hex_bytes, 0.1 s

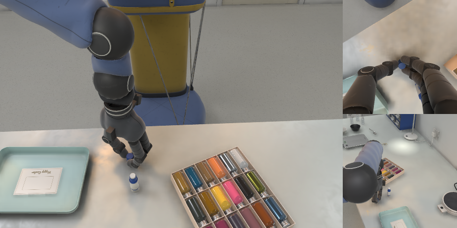R -112 640 421, 0 100 0, 89 0 -46, 5, tips 0 -14 175, 15 11 177, -15 15 178. Camera 666, 0 75 66, 100 0 0

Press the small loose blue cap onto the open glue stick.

7FA7FA7808007E37F2FFF800800800800800800800800800
